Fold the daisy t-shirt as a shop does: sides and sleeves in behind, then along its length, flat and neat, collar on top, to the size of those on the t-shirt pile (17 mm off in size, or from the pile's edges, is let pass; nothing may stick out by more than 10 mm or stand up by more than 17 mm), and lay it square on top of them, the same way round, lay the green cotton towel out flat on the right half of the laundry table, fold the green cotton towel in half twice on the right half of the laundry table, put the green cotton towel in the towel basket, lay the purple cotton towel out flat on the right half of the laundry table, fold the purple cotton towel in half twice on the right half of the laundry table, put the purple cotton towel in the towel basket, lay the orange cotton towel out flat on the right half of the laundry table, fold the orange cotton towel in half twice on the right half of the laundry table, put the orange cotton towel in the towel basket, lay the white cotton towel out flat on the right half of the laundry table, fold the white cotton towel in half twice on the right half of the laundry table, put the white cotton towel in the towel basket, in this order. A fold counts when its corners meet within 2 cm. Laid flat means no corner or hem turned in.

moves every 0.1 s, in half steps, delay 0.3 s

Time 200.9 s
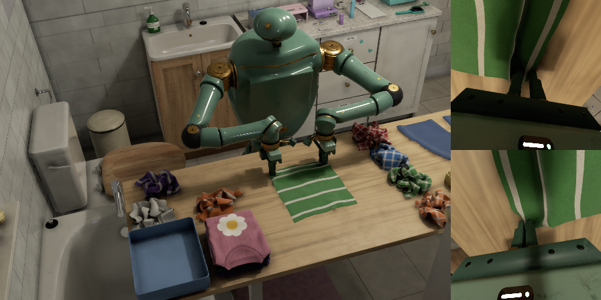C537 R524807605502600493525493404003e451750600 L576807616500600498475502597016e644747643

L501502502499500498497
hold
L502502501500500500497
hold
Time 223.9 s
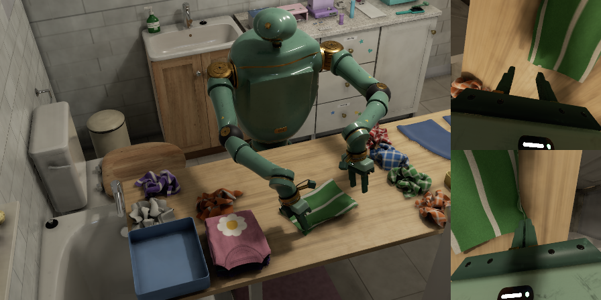C537 R546803527537592484548467418002e486751596 L598789558512598483447521582045e627738630

hold
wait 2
L498504492498500501495
L497510480498502499500
L495516468495502497495
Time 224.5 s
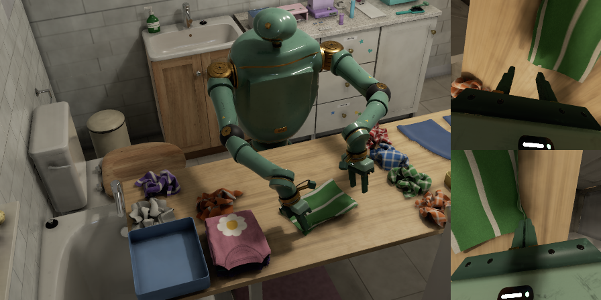C537 R546803527536592485548467418002e487751596 L598789558512598483447521582045e627738630

L491520461495502497500
L492528463493502496495
L493532469493502496500
L496530478493502498495
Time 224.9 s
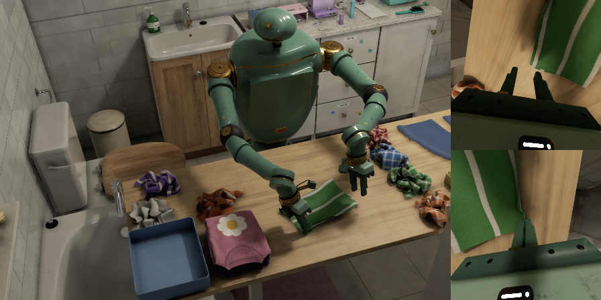C537 R546803527536592485548467419002e487751596 L597792554512597481448522582035e623739629

L499526488
L500524494498500499495
L501522496
L501522496500500500495
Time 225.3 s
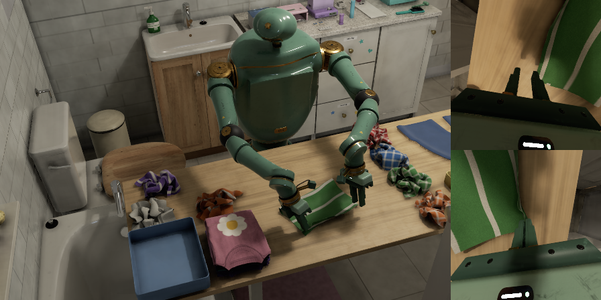C537 R546803527536592485548467418002e487751596 L596798547514596477450527582025e615742627

L501524496
L499520498500500500495
L498512501
L499504502498500501497
